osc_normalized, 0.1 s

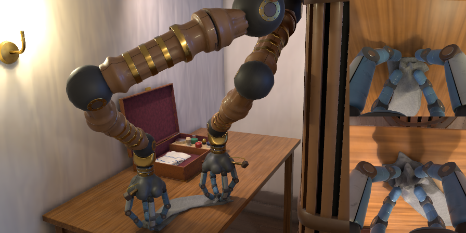R 308 -117 807, 0 0 -100, 78 62 0, 44, tips 0 -32 179, 32 0 178, 0 32 178, -32 0 178. L 479 160 808, 0 0 -100, 78 62 0, 44, tips 0 33 179, 30 0 179, 0 -30 178, -32 0 178. Base. Camera -106 1206 1484, 39 -89 -25, -92 -39 -5

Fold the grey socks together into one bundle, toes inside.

[-0.008, -0.005, 0.003, 0.000, 0.000, 0.000, 0.45, 0.000, 0.000, 0.000, 0.000, 0.000, 0.000, 0.000, -0.009, 0.000, 0.008, 0.000, 0.000, 0.002, 0.005, 0.002, 0.000, 0.000, 0.000, 0.46, 0.000, 0.000, 0.000, 0.000, 0.000, 0.000, -0.006, 0.004, 0.004, 0.008, 0.000, 0.007, 0.000, 0.000, 0.000]
